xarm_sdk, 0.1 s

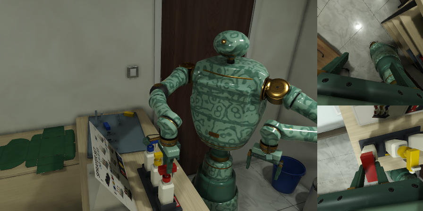R 571 -23 1064, 0 0 -100, -58 -82 0, 27. L 269 282 991, 0 0 -100, 0 -100 0, 110. Base. Camera 1215 376 1694, -74 -52 -42, -58 82 1
right.set_servo_cartesian([571.2, -22.9, 1063.5, -180.0, -0.2, -35.3])
right.set_gripper_position(210)
left.set_servo_cartesian([269.1, 282.4, 991.0, 180.0, 0.0, 0.0])
left.set_gripper_position(850)
base.move(0.0, 0.0, 0.0)

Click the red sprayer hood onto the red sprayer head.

right.set_servo_cartesian([571.8, -22.7, 1068.0, -180.1, 0.0, -35.3])
right.set_gripper_position(132)
left.set_servo_cartesian([269.6, 282.4, 991.3, 180.0, 0.0, 0.0])
base.move(-0.1, 0.1, 0.0)
